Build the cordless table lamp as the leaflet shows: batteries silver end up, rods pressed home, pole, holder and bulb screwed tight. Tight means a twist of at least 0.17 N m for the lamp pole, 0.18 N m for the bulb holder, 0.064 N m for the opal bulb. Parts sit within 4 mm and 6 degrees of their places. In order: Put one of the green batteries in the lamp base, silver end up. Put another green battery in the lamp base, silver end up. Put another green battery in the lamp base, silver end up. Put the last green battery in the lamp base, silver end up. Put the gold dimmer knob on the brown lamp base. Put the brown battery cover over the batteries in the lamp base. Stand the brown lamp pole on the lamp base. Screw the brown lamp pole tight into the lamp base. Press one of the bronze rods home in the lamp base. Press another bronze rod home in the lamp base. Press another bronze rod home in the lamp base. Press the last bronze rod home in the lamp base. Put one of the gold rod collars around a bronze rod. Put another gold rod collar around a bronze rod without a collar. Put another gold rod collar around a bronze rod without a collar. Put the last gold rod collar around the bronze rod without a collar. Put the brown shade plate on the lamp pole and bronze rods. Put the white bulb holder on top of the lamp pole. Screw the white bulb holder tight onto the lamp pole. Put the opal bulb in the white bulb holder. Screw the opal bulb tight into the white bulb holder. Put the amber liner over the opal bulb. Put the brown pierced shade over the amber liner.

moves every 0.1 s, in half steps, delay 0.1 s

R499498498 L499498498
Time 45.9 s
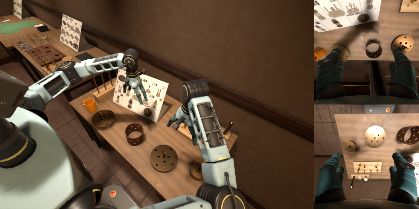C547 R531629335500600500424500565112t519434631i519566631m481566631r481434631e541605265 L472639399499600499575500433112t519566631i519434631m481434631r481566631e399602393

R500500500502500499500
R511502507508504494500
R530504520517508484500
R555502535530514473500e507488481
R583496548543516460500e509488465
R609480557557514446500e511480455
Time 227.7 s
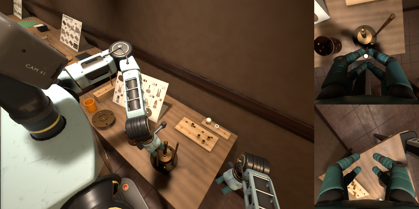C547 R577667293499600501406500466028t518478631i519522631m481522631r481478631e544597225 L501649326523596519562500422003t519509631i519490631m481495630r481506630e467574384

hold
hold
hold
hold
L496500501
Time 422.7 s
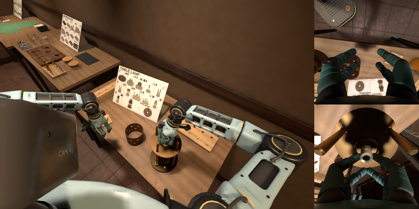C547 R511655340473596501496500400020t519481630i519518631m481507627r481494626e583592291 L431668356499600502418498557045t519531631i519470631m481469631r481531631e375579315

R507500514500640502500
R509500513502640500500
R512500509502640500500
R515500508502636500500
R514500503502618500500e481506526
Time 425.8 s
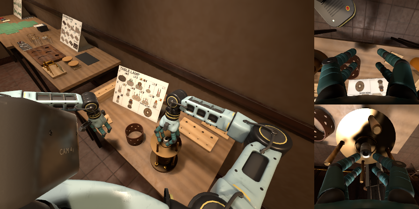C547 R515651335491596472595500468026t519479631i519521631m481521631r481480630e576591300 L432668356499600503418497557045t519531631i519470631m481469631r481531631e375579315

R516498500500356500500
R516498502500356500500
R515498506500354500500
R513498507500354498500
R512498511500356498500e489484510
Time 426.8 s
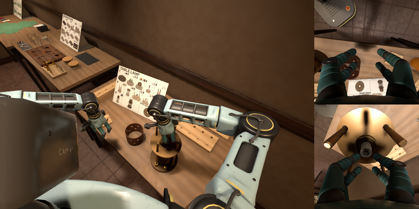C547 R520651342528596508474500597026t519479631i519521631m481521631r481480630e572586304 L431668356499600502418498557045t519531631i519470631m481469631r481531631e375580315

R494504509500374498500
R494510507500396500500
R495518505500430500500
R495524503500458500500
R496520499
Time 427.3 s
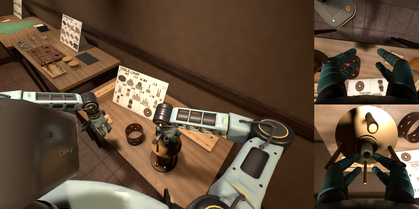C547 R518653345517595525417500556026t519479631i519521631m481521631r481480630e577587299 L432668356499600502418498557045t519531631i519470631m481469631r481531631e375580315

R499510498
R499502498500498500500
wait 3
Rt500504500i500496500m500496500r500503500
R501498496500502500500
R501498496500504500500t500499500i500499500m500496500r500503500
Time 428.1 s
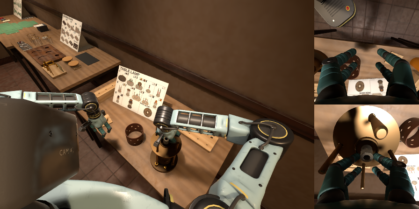C547 R518655345516595525415500553024t519480631i519520631m481519631r481481630e577587299 L432668356499600502418498557045t519531631i519470631m481469631r481531631e375580315

R501500496500510500500i500501500m500496500r500503501
R501500494500532500500m500496500r500503501
R504500491500560500500r500504500
R507500489500594500500t500505499i500491498m500494498r500506498e472500528
R510500486500622500500t500511497i500483495m500488495r500512495
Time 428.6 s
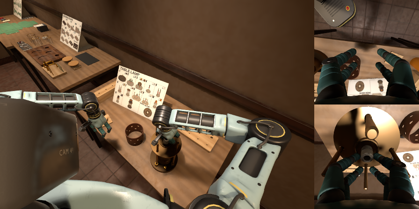C547 R519655344521596521430500571026t519479631i519521631m481514631r481486631e575588301 L431668356499600503418498557045t519531631i519470631m481469631r481531631e375579315

R506500483500638500500t500513496i500479492m500483492r500516492
R505500481500644498500m500487494
R499498479500646498500t500513495i500479491m500490495r500510495
R497498479500646498500i500479492
R493498480500648500500
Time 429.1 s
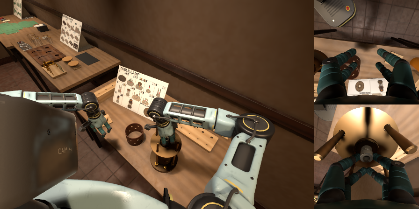C547 R520655340529596496514500599021t519482630i519518631m481505627r481494627e570590306 L431668356499600502418498557045t519531631i519470631m481469631r481531631e375579315

R490500481500648500500t500513496
R487500486500646500500e511510490
R485500488500646500500
R483500494500646500500
R484500498500646500500
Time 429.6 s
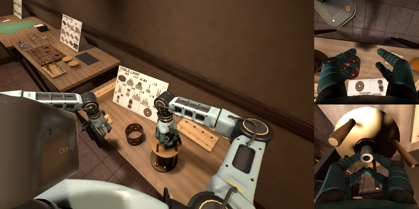C547 R517655335506596471597500522021t519482631i519519631m481505627r481494627e573593303 L431668356499600502418498557045t519531631i519470631m481469631r481531631e375579315

R483502502500646500500
R484502504500648500500
R485502509500648500500e538498458
R489502512500648500500e536494458
R492502515500646500500e533490459
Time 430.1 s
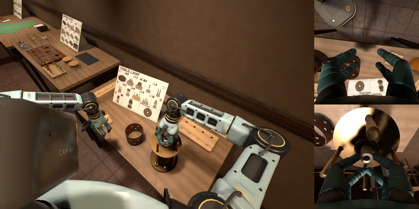C547 R512655337478596481565500424020t518482631i519518631m481505627r481494627e581594294 L431668356499600502418498557045t519531631i519470631m481469631r481531631e375579315

R496502515500646500500e528494462
R500500515502646500500
R503500513502648500500
R507500512501648502500
R510498511501646502500
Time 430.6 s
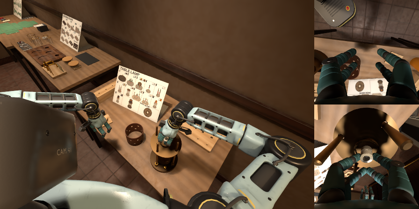C547 R511655341473596508472500404020t518482631i519518631m481505627r481494627e585593288 L431668356499600502418498557045t519531631i519470631m481469631r481531631e375579315

R513500507502646500500
R515500506502642500500e484508523
R514500502502626500500e480508528
R513500499502600500500e480502528
R509500498500562498500e486502521
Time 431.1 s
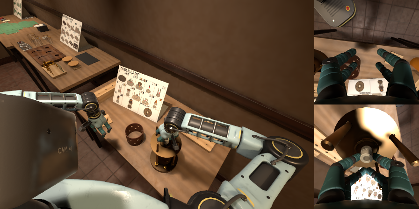C547 R514655345495596529401499485020t518482631i519518631m481505627r481494627e583594291 L431668356499600502418498557045t519531631i519470631m481469631r481531631e375579315

R505500497500530498500e490500514
hold
hold
hold
R501498496t500509497i500484494m500493497r500507497
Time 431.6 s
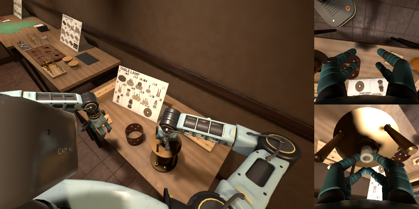C547 R515655345501596529400500505021t518482631i519519631m481505627r481494627e582594292 L431668356499600502418498557045t519531631i519470631m481469631r481531631e375579315

R501494496500496500500t500503499i500494498m500498499r500502499
R500484498500494500500t500499500i500501500m500501500r500499500
R499474498500486500500t500497500i500503500m500503500r500497500
R495472497500466500500t500497500m500503500r500497500
R492478498500440500500
R489488495500406500500t500501500i500499500m500507501r500494501
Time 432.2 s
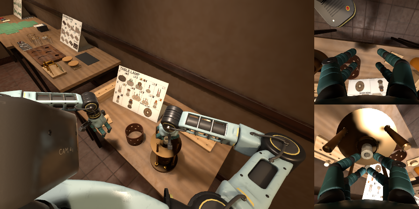C547 R515651344496596529401500487027t518479631i519522631m481509628r481490628e583593290 L431668356499600503418498557045t519531631i519470631m481469631r481531631e375579315

R485494494500380500500t500501500m500509502r500492502
R486498488500364500500m500509502r500492502
R487498486502358500500t500499500m500507502r500493502
R490498483501356502500
R492498483501354502500m500503501r500497501e492496515
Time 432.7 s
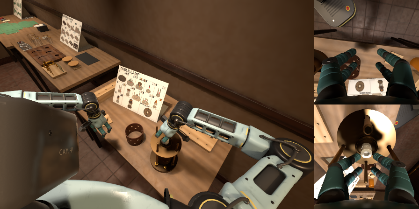C547 R511651341474596513454500411026t518479631i519521632m481519630r481481630e586592287 L432668356499600502418498557045t519531631i519470631m481469631r481531631e375579315

R496498483500354502500
R500498484500354500500
R503498482500354500500
R504500483500354500500
R508500484500356502500
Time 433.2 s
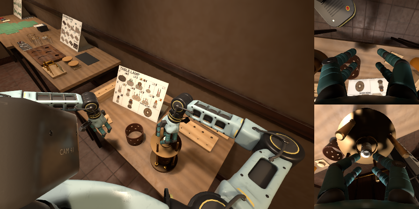C547 R512651337476596483557500418026t518479631i519521632m481521631r481479631e581593294 L432668356499600502418497557045t519531631i519470631m481469631r481531631e375579315

R512500486500356500500e462498544
R515498489500356500500e458494545
R516498494500354500500e461492540
R517498498500354500500e464492534
R516500502500356500500
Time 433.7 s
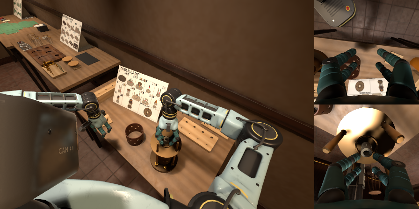C547 R517651335503595470599500512026t518479631i519521632m481521631r481479631e573592303 L431668356499600503418497557045t519531631i519470631m481469631r481531631e375579315

R515500506500356500500
R513500507500356500500
R510500511500356500500
R507498512500354500500
R503498513500354500500
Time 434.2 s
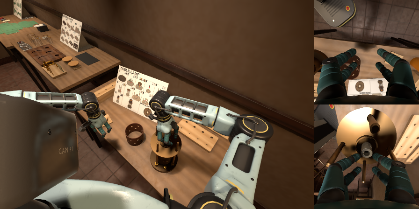C547 R520651338526596486547500588026t518479631i519521632m481521631r481479631e570591306 L431668356499600502418498557045t519531631i519470631m481469631r481531631e375579315

R500498515500356500500e515480489
R496498515500356500500
R494500515500360500500
R493504511500374500500
R494510507500396500500
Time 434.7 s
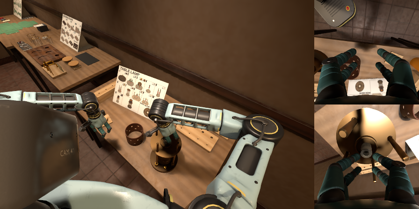C547 R519651344523596518438500578026t518479631i519521632m481521631r481479631e575587301 L431668356499600502418498557045t519531631i519470631m481469631r481531631e375580315

R495520503500430500500
R496526501500458500500
R496522499
hold
R499502498500498500500
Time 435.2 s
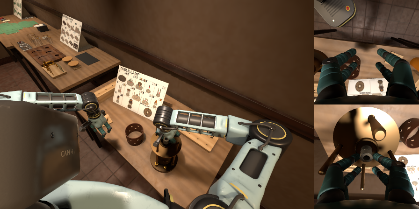C547 R518656345516596525415500553026t518479631i519521632m481521631r481479631e577589299 L431668356499600502418498557045t519531631i519470631m481469631r481531631e375580315

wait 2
R500500498
Rt500504500i500494499m500496500r500504500
hold
R501498496500502500500t500499500i500497499m500496500r500504500
R501498496500506500500i500499500m500496500r500504500
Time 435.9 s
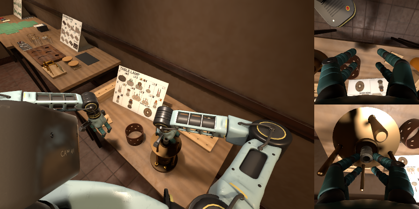C547 R518656345516596525415500553023t518480631i519519631m481518631r481482631e577589299 L431668356499600502418498557045t519531631i519470631m481469631r481531631e375580315

R503500495500520500500m500496501r500504501
R505500495500544500500t500506498i500491497m500495498r500506498
R506498491500578500500t500511497i500484494m500489495r500512495
R509498488500610500500t500514496i500478491m500484492r500516492
R508498484500632500500t500512496m500488494r500512494
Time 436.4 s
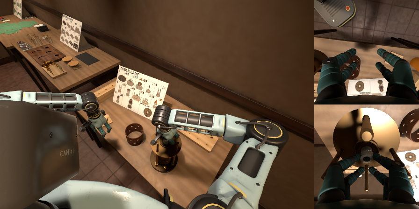C547 R519656344521596520430500571022t518481630i519519631m481511629r481490629e576589301 L431668356499600503418498557045t519531631i519470631m481469631r481531631e375580315

R505498481500642498500t500512496i500478491m500491496r500508496
R503498480500646498500e474512520
R499498481500646498500e482508514
R496500483502646500500
R492500483502646500500
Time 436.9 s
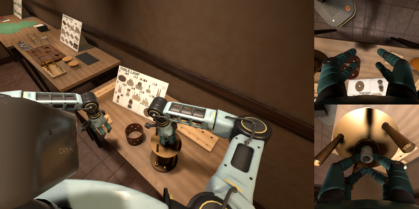C547 R520656339527596489535501594020t518482630i519518631m481506627r481494627e570592306 L431668356499600503418498557045t519531631i519470631m481469631r481531631e375580315

R489500487500648500500
R486500490500648500500
R485500494500648500500
R485500496500646500500
R484500500500646500500
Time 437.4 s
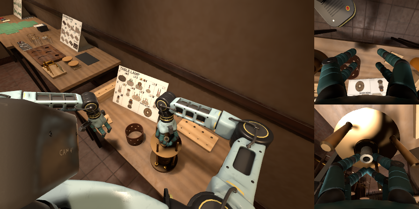C547 R517656336506596472597500522020t518482630i519518631m481506627r481494627e572595303 L431668356499600503418498557045t519531631i519470631m481469631r481531631e375580315

R485498502500646500500e537500462
R486498507500648500500e537494460
R487498509500648502500
R491498510500648502500
R493498513500648502500
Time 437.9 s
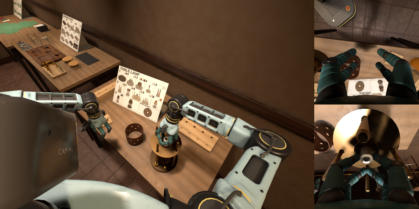C547 R513656337478596481565500424020t518482630i519518631m481506627r481494627e580595295 L431668356499600502418498557045t519531631i519470631m481469631r481531631e375579315

R497500514500646500500
R501500513500646500500
R505500514500646500500
R507498512500648500500
R512498509502648500500e497498505
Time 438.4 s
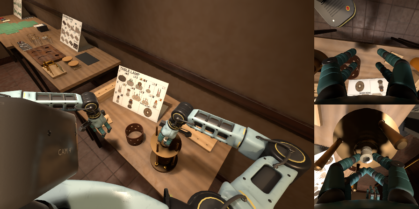C547 R511656342475596514452500412020t518482630i519518631m481506627r481494627e585595287 L431668356499600502418498557045t519531631i519470631m481469631r481531631e375579315

R515498508502648500500
R515498506502636500500
R512498501502614500500
R508498500500582500500
R505498497500546500500
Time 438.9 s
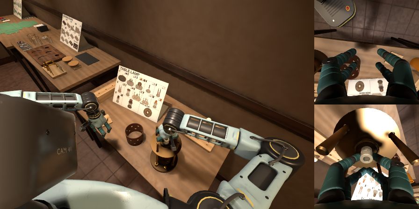C547 R514656345496596529401500485020t518482630i519518631m481506627r481494627e583596290 L431668356499600502418498557045t519531631i519470631m481469631r481531631e375579315

hold
Rt501513495i499479492
hold
hold
hold
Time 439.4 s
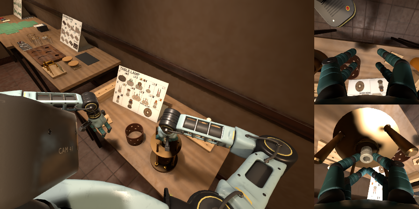C547 R515656345502596529400500505020t519482630i519518631m481506627r481494627e582597292 L432668356499600502418498557045t519531631i519470631m481469631r481531631e375579315

R501498496t500510497i500484494m500494497r500506497
R501494496502498500500t500503499i500494498m500498499r500502499
R501486496502494500500t500499500i500501500m500501500r500499500
R499476496500488500500t500497500i500503500m500503500r500497500
R497474497500466500500
R493480496500442500500
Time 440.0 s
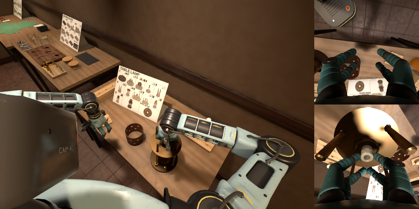C547 R515654345501595530400500502025t519480631i519521632m481508627r481492627e583597291 L431668356499600502418498557045t519531631i519470631m481469631r481531631e375579315

R488488497500408500500t500501500m500506501r500494501
R487492495500380500500t500501500m500508502r500492502e516486477
R488496491500364500500i500499500m500509503r500491503e516486479
R489498487500358500500t500499501m500507503r500493503e506492491
R491498485502356500500m500505502r500495502e500496502
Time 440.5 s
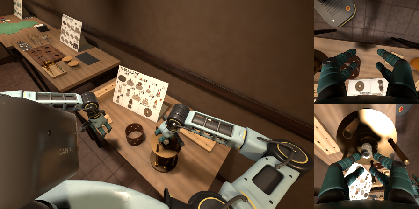C547 R512652343480596521428500431026t519480631i519522631m481517630r481484630e586594286 L432668356499600502418498557045t519531631i519470631m481469631r481531631e375579315

R491498485502354500500e489500518
R496498484500354500500
R498498483500354500500m500501500r500499500
R503498482500354500500r500499500
R506498483500356502500
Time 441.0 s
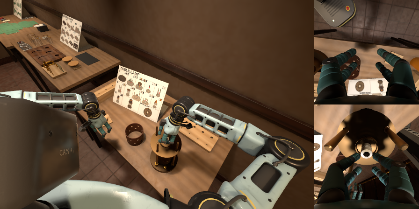C547 R512651338472596492527500404026t519479631i519521631m481520631r481480631e582594292 L432668356499600502418498557045t519531631i519470631m481469631r481531631e375579315

R510498484500356500500
R512498486500356500500e459498547
R515498491500354500500e457494547
R516500494500354500500e460490541
R516500496500356500500
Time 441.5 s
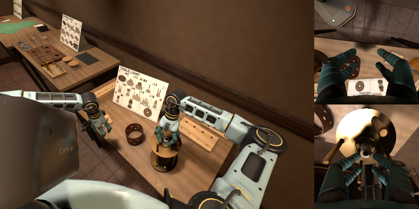C547 R515651335493596471598500478026t519479631i519521631m481521631r481479631e575594301 L432668356499600503418497557045t519531631i519470631m481469631r481531631e375579315

R515498500502356500500
R514498503500356498500
R513498507500356498500
R510498511500356498500
R507498514500356500500
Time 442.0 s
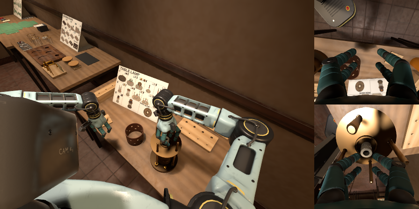C547 R520651337522596481565500576026t519479631i519521631m481521631r481479631e570592305 L431668356499600502418498557045t519531631i519470631m481469631r481531631e375579315

R505498514500356500500
R502498515500356500500
R497500514500356500500e521484483
R495500513500358498500e529480476
R491504510500374498500
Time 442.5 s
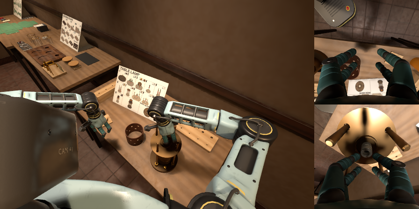C547 R520651342527596510465500593026t519479631i519521631m481521631r481479631e574589302 L431668356499600502418498557045t519531631i519470631m481469631r481531631e375579315

R492510506500396500500
R493518504500430500500
R496526501500458500500
R496520499
R499512498
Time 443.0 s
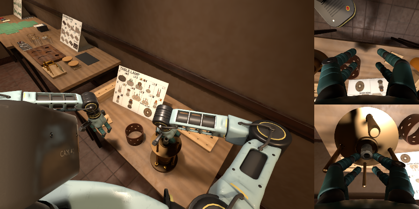C547 R518654344517595524418500557026t519479631i519521631m481521631r481479631e577589299 L432668356499600502418498557045t519531631i519470631m481469631r481531631e375580315

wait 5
Ri500500499
R500500498
hold
hold
Rt500506499i500496500m500495500r500505500
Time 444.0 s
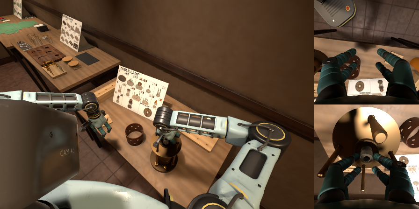C547 R518656344516596525416500555027t519479631i519521631m481521631r481479631e577590299 L431668356499600502418498557045t519531631i519470631m481469631r481531631e375580315

R500498498
R500498498500504500500t500501500i500501500m500495500r500505500
R501498496500510500500m500495500r500505500
R503498495500532500500t500506498i500492498m500494498r500506498
R504500493500558500500t500511496i500484495m500488495r500512495
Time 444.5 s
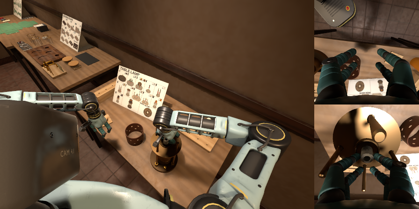C547 R518656344517596524418500558026t519480631i519522631m481514631r481486631e577590299 L432668356499600502418498557045t519531631i519470631m481469631r481531631e375580315

R507500489500594500500t500514495i500479492m500484492r500516492
R506500485500622500500m500488494
R504498483500638500500t500513495i500479492m500491496r500509496
R503498482500644500500t500513495
R501498482500646500500
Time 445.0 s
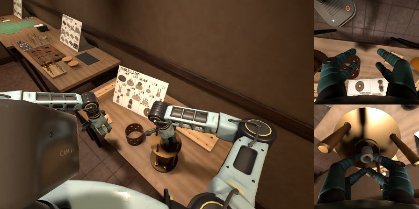C547 R520656341529596502493500600021t519483631i519519631m481506627r481494627e571593304 L431668356499600502418498557045t519531631i519470631m481469631r481531631e375580315

R497498481500646498500
R492498482500646498500e496512501
R490498483500646500500e503508495
R487498486500646500500
R486498490500646500500
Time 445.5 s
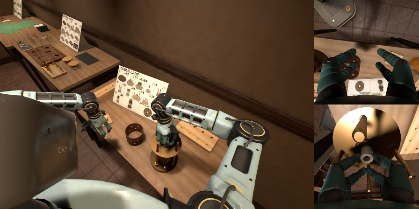C547 R518656336515596475585500552020t519482631i519519631m481506627r481494627e571596304 L431668356499600502418498557045t519531631i519470631m481469631r481531631e375579315

R485498494500648500500
R486498498500648500500
R485498502500648500500
R486498505500646500500
R487498509500646500500
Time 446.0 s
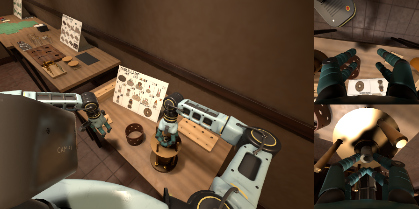C547 R514656336485596475586500448020t519482631i519518631m481506627r481494627e577598297 L431668356499600502418498557045t519531631i519470631m481469631r481531631e375579315

R491498512502646500500e538492456
R495498513502648500500
R497498514502648500500
R501498513500648502500
R505498514500646502500
